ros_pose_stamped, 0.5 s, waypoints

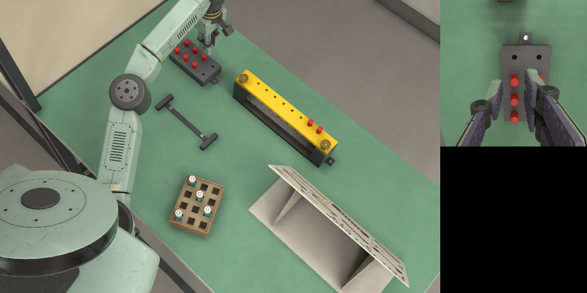R 885 127 135, 0 0 -100, -98 22 0, 25. Base. Camera 76 -358 1367, 38 20 -90, 52 -85 3
pose: {position: {x: 0.8848, y: 0.1274, z: 0.1345}, orientation: {x: 0.626, y: -0.780, z: 0.000, w: 0.002}}
gripper: {position: 0.0249}
base: {forward: 0.0000, left: 0.0000, turn_left: 0.000}

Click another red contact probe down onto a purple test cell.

pose: {position: {x: 0.8890, y: 0.1495, z: 0.0551}, orientation: {x: 0.626, y: -0.780, z: -0.001, w: -0.001}}
base: {forward: 0.0000, left: 0.0002, turn_left: 0.000}
